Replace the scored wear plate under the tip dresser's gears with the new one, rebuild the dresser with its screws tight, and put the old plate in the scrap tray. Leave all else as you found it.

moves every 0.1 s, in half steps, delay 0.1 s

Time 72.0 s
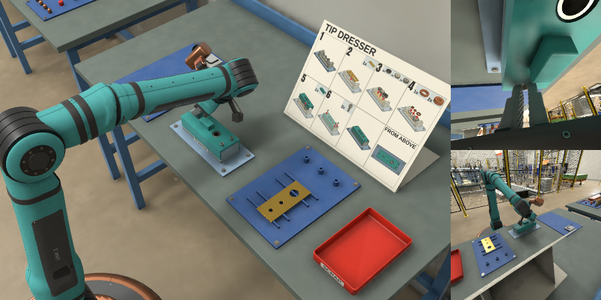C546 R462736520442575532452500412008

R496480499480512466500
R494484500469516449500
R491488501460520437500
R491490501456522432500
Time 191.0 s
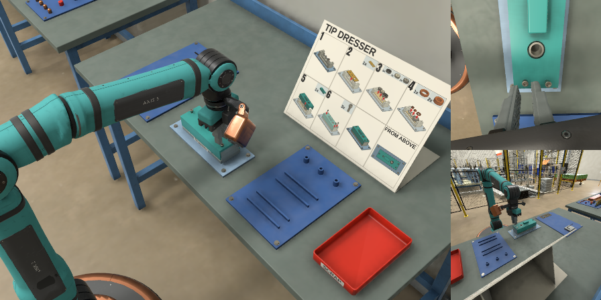C546 R483732485500600500559500581019

R508496507501352498500
R508496507501350498500
R508496507501348498500
R510498508500348500504
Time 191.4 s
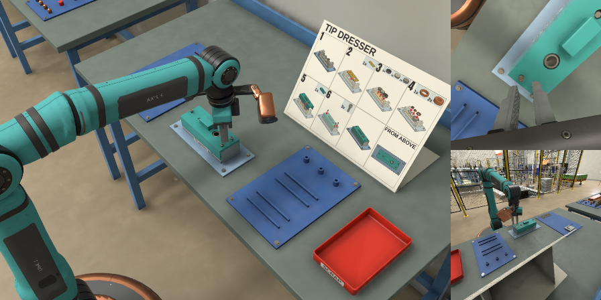C546 R485732486500600500485500599019

R510498508502348501500
R510498508502350501500
R510498508502350501500
R509498510500350500503
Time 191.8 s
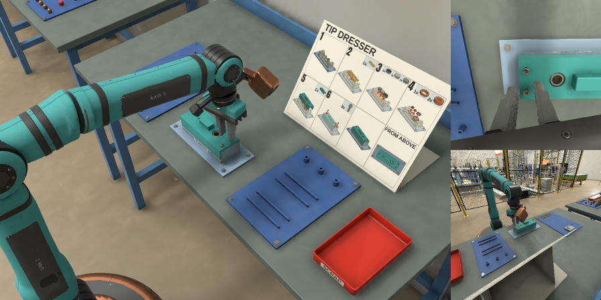C546 R487732488500600500417500555023

R509498510500348500500
R509498510500354500500
R506508506500378500500
R505520504500408500500
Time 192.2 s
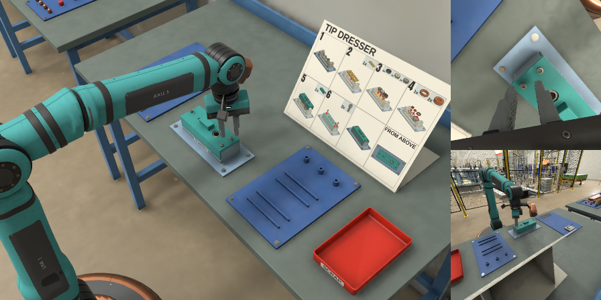C546 R489732489500600500403500477026

R502530501499446502500
R500534500
R500526500502490501500
hold
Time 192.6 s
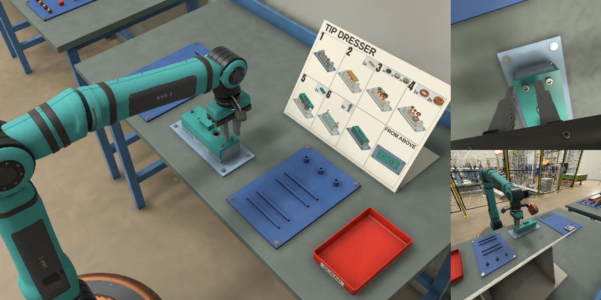C546 R489736490500600499420500441026

hold
R498498499500500500500
R498498499
hold
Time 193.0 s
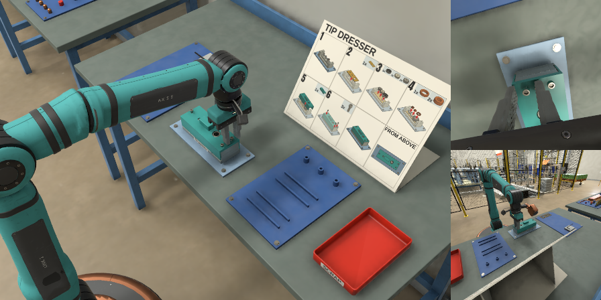C546 R490738490500600500421500439026

R498498499500504500474
R498498499500526500500
R498498499500552500500
R498498499500588500500
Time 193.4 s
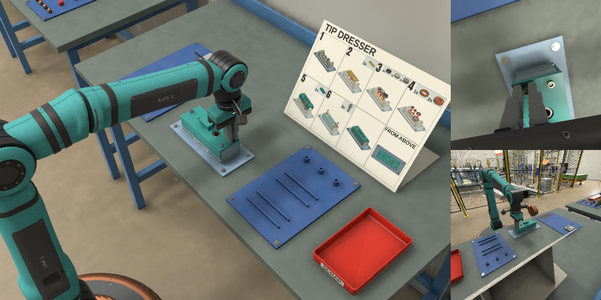C546 R489738490500600500417500445008

R498498499500616500500
R498498499500636500500
R498498499501644498500
R498498499501646498500
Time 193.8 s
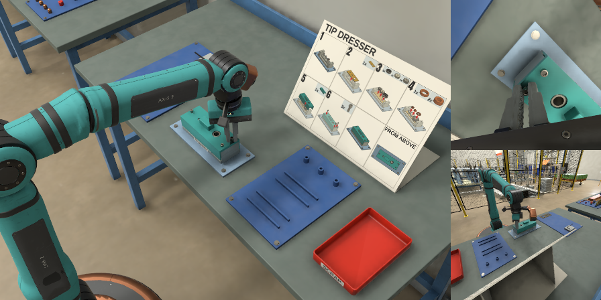C546 R489738490499600500400499503008

R498498499499646497500
R498498499498626499500
R498498499498584499500
hold
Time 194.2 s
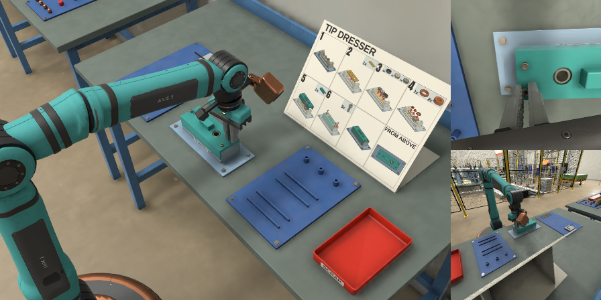C546 R489738490500600500429500571008

hold
hold
hold
hold
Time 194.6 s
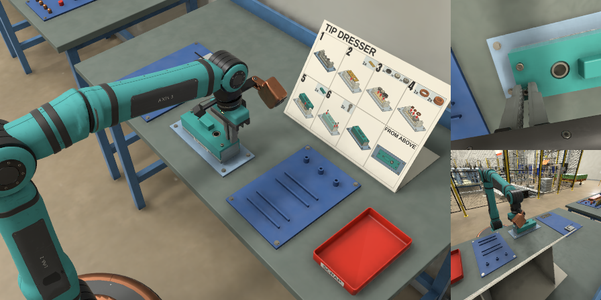C546 R489738490500600500438500578008

R491498490501500498510
R487498483501500498504
R499498485
R517496495
R525498513
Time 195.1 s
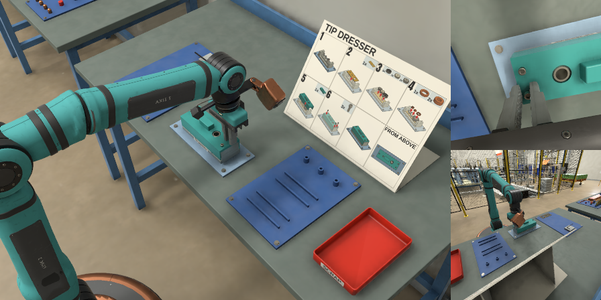C546 R488738489500600500438500578013

R523498525
R503498520
R482498510
R467496491
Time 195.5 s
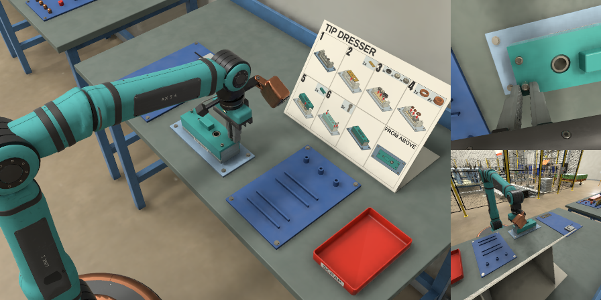C546 R491738491500600500438500578012

R466496475500500500500
R484496473
R505496480
R525496500
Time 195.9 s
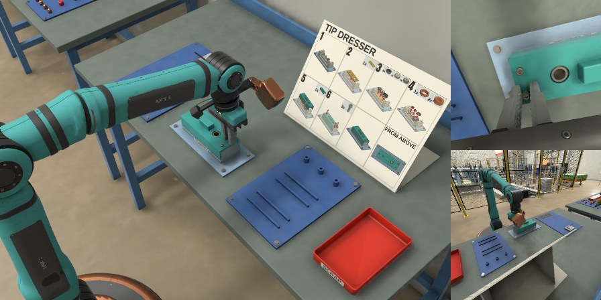C546 R488738489500600500438500578012

R532498518
R521498524
R503498522
R479498505
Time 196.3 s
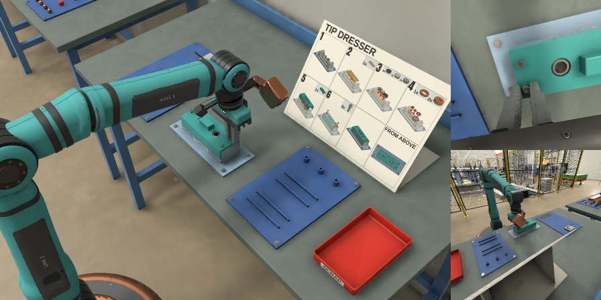C546 R491738491499600500438500578013

R465496490
R469496474
R484496473
R508498484
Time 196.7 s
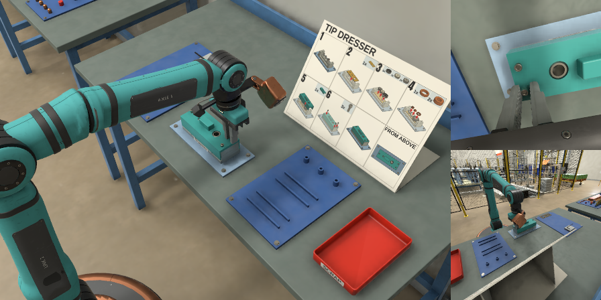C546 R489738490500600500438500578013

R527498501
R529498519
R522498527
R500498519
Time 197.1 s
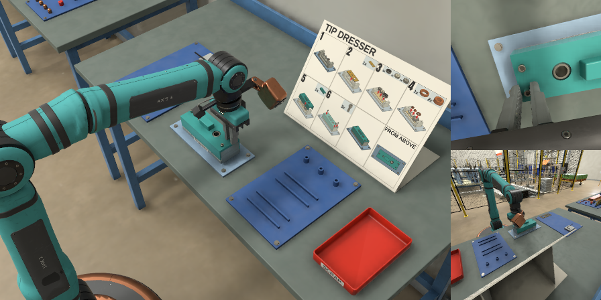C546 R490738490499600500437500578013

R476498507
R465498486
R468496472
R488496475
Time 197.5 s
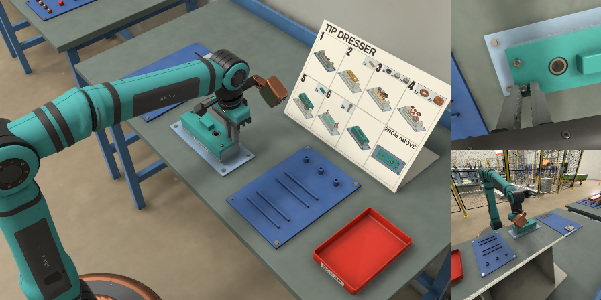C546 R490738491500600500438500578013

R510498484
R528498504
R531498521
R519498526
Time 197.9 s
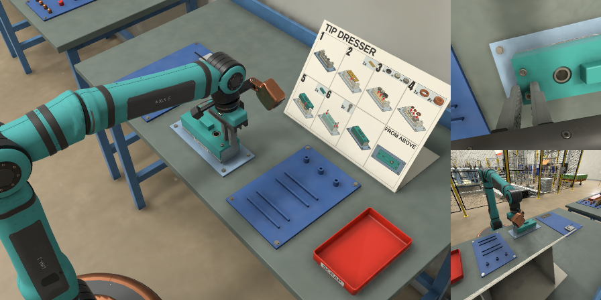C546 R489738489500600500437500578013

R497498520
R476498502
R463498485
R471498473
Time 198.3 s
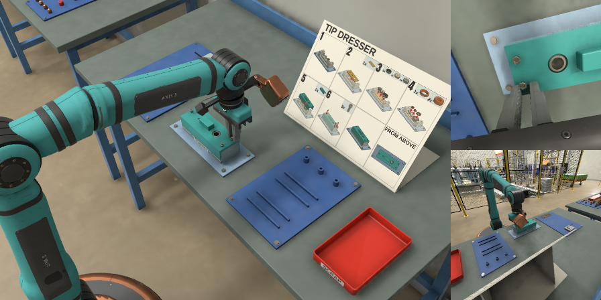C546 R491738492500600500438500578013

R488496473
R513498488
R530498506
R529498521
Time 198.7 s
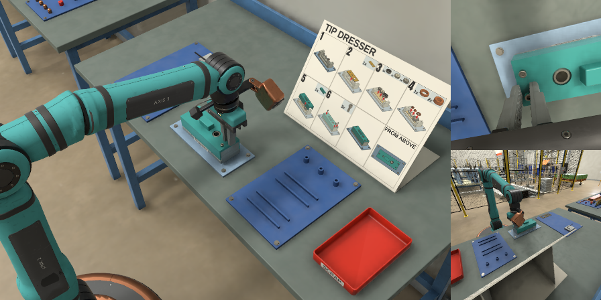C546 R488738488500600500438500578013

R518498527
R494498517
R472498501
R466496482
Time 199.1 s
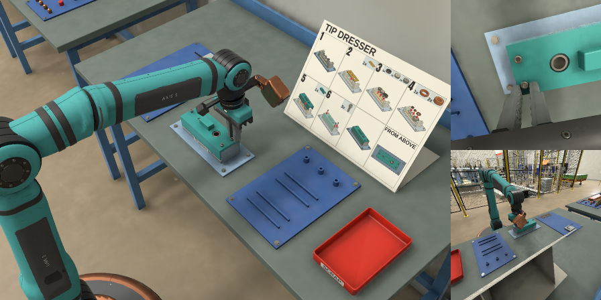C546 R491738492500600500438500578012

R469496472
R488496485
R508498501500500500503
R514498507
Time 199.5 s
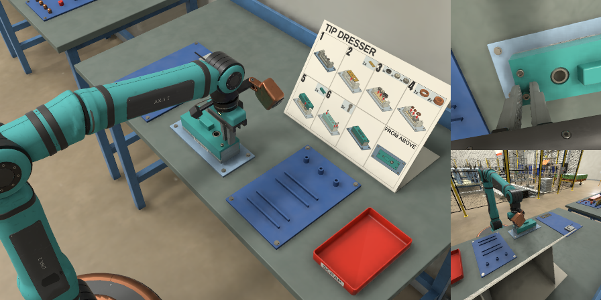C546 R487738489500600500438500578012

hold
R504498501
R500498500
hold
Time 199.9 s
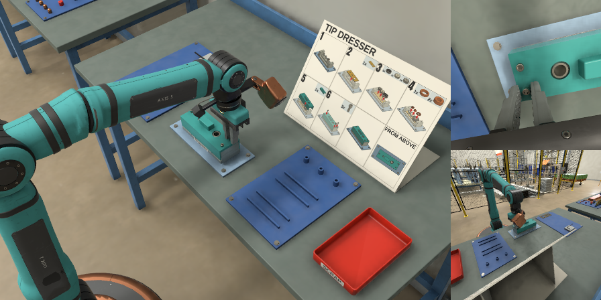C546 R489738490500600500438500578016

hold
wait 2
R491498490500500500497
R487498483
R498496487
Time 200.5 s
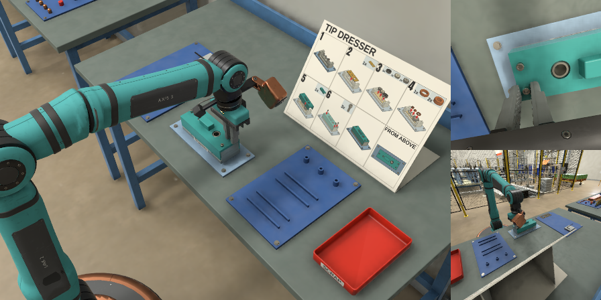C546 R489738490500600500438500578013

R515496499
R524496515
R520498526
R500498519
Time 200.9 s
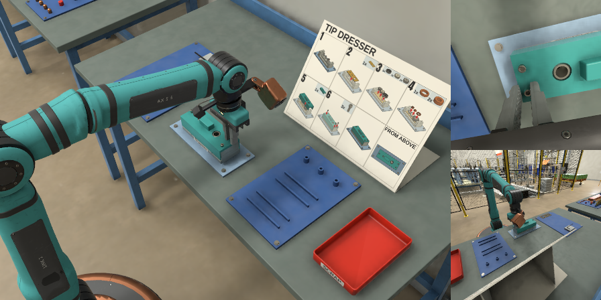C546 R490738490500600500438500578014

R477498505
R465496484
R469496472500500500503
R487496483
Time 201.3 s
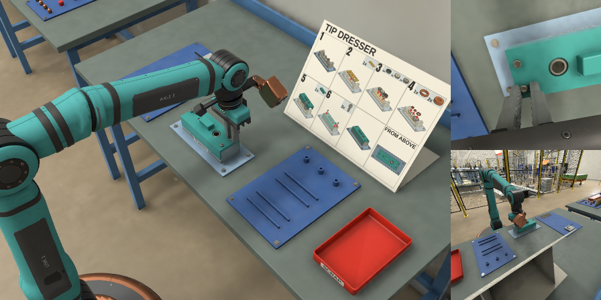C546 R489738491500600499438501578013

R506496500
R516498508
hold
hold
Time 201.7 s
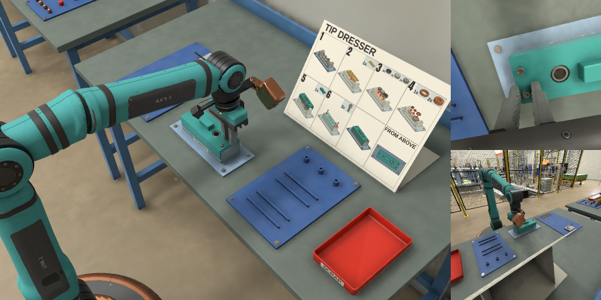C546 R489738490500600499438500578016

hold
hold
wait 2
R498496499501522498483
R497496501501546498500
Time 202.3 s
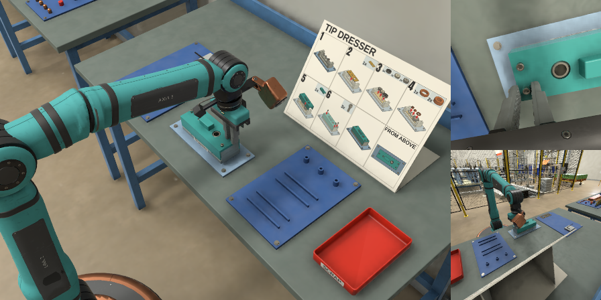C546 R490738490500600499438500578016

R498496499501582498500
R498496499500608500500
R498496499500628500500
R498496499500636500500
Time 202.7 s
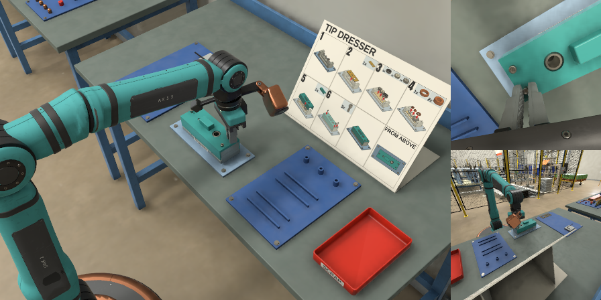C546 R489738490500600500469500595008

R498496499500640500500
R498496499500640500500
R498496499500640500500
R498496499500640500500
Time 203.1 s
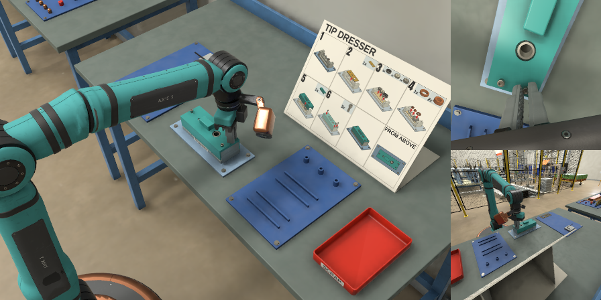C546 R489738490500600500542500591008

R498496499500640500500
R498496499500634500500
R498496499500598500500
R498496499499558502510
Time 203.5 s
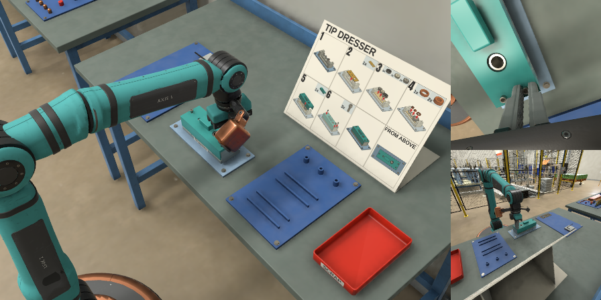C546 R489738490501600500593499537009

R498498499499524502507
hold
R498498499500502500500
hold
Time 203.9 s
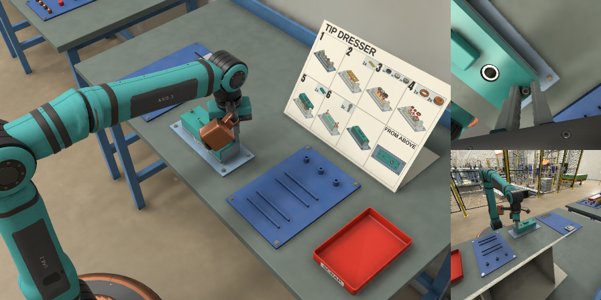C546 R489738490500600500599500513015

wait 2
R496474499
R496452501500494500500
R486446510500462500500
R478456522500424500503
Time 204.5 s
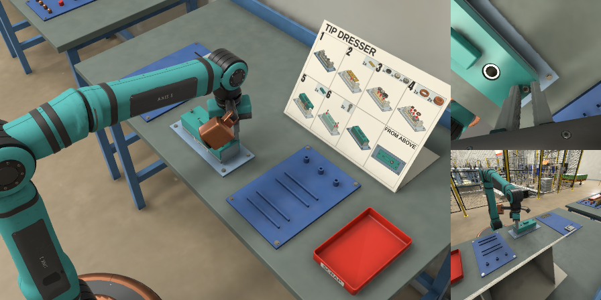C546 R489735490500600500599500513015

R467474533500390500500
R461486537500368500500
R456492540500358500500
R456496542500352500500
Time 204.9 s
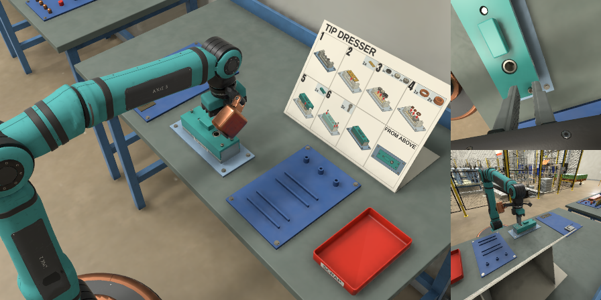C546 R486730494500600500581500558018

R456496542502352501500
R456498542502352501503
R456498542502352501500
R456498542502352501500
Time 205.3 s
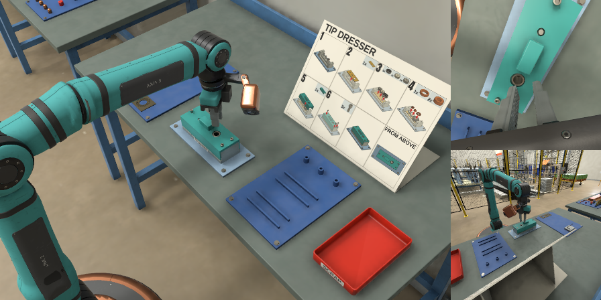C546 R479730501500600499514501599021

R456498542502352501500
R456498542502352501500
R456498542502352501500
R456498542502350501503
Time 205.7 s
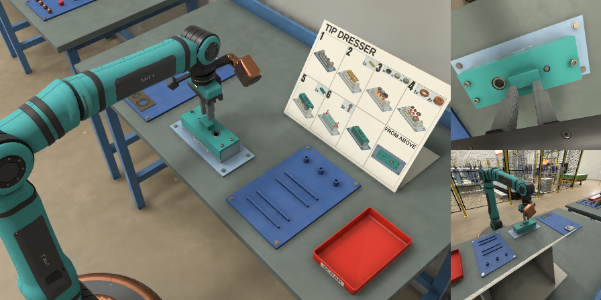C546 R472730508500600499438501578021

R458498542502350501500
R458498542502352501500
R458498542502352501500
R458500540502358501500
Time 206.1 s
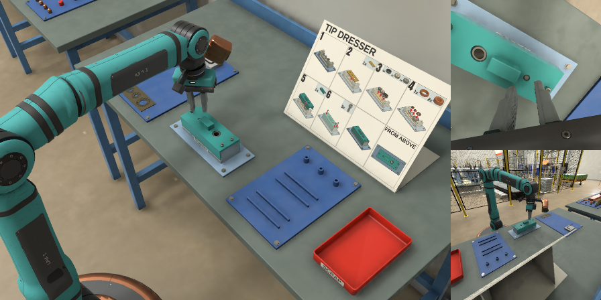C546 R466730515500600499400500508024

R466516530501390503500
R478534520499428502500
R488544509499462502500
R495540502
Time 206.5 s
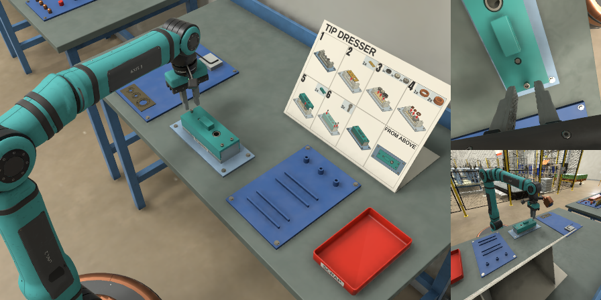C546 R460732520500600500416500445024

R498526499
hold
hold
hold
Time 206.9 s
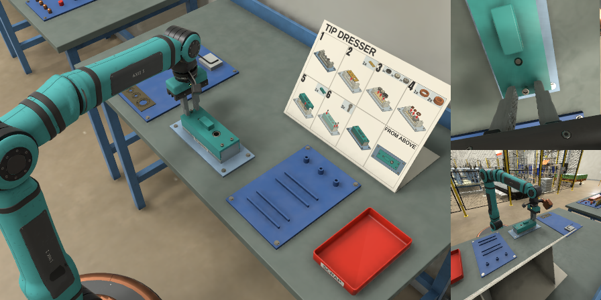C546 R460738521500600499421500439024

R498498499
hold
R498498499500504500476
R498498499500524500500
R499498497501552498500
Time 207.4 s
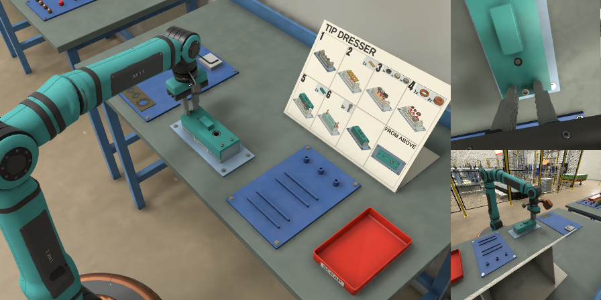C546 R460738521500600500420500440012

R499498497501588498500
R499498497500616500500
R499498497500636500500
R499498497500644500500
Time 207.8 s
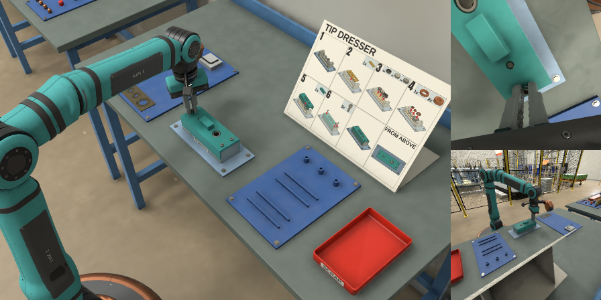C546 R460738521500600500404500474008

R497498497500648500500
R497498497500648500500
R497498497500628500500
R497498497498586499500
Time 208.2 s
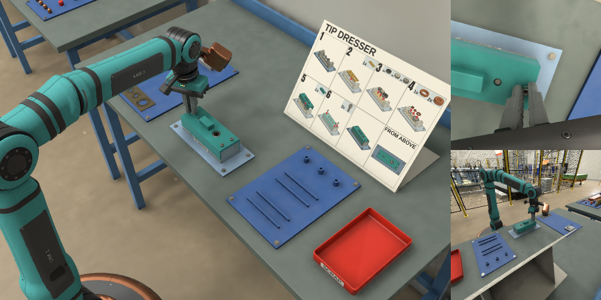C546 R460738521500600500413499550008

hold
hold
hold
hold
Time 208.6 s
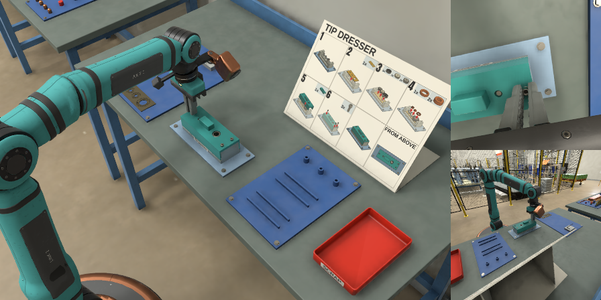C546 R460738521500600500437500578008

R496498499500500500500
hold
hold
R489498488500500500510
R485498482500500500504
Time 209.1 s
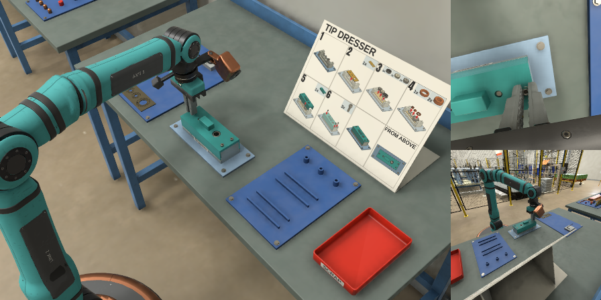C546 R460738521500600500438500578010

R499498485
R518498498
R526500516
R523500525
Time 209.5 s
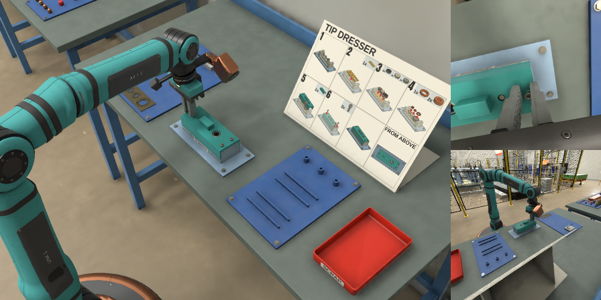C546 R459738520500600500438500578014

R505498521
R482498510
R467498491
R467498474
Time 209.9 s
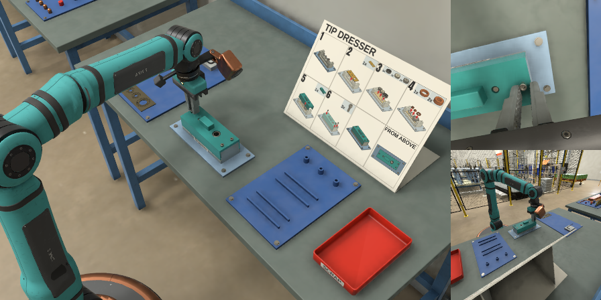C546 R461738522500600500438500578014

R482498473
R505496480
R525498500
R532498518
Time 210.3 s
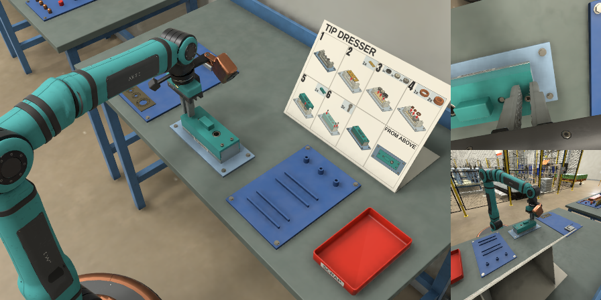C546 R458738519500600500438500578013

R523498525
R503498522
R479498505
R463498489
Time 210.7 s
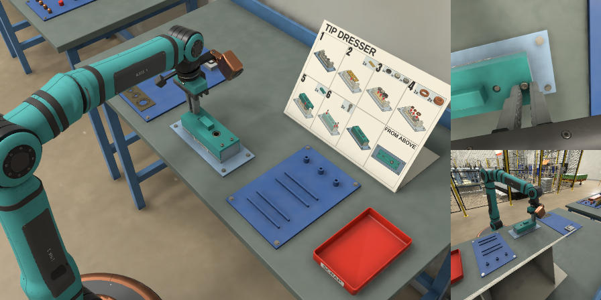C546 R461738523500600500438500578013

R469498474
R485496471
R508496484
R528498499
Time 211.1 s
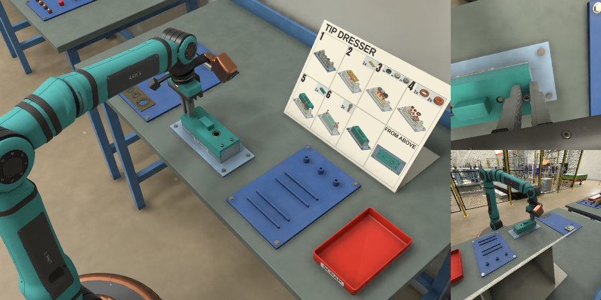C546 R458738519501600500438500578012

R529500519
R522500527
R499498521
R476496507
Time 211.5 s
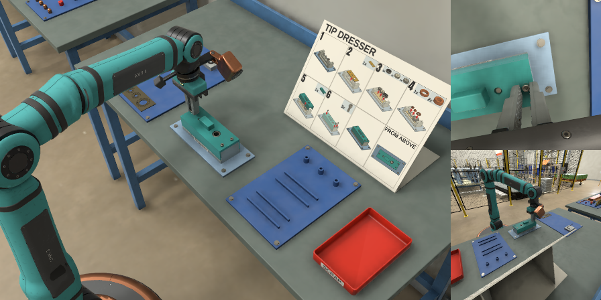C546 R462738522500600500438500578012

R467496486
R469496472
R488498475
R510498484
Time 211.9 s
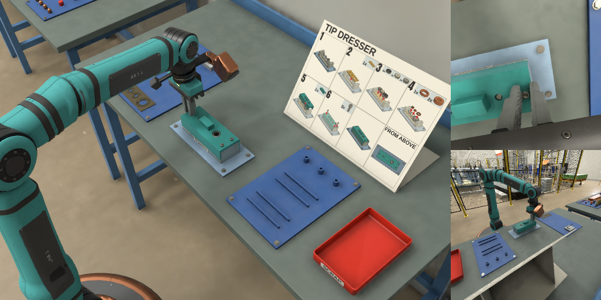C546 R458738520501600500438501578013

R528498504
R531498521
R519498526
R497498520
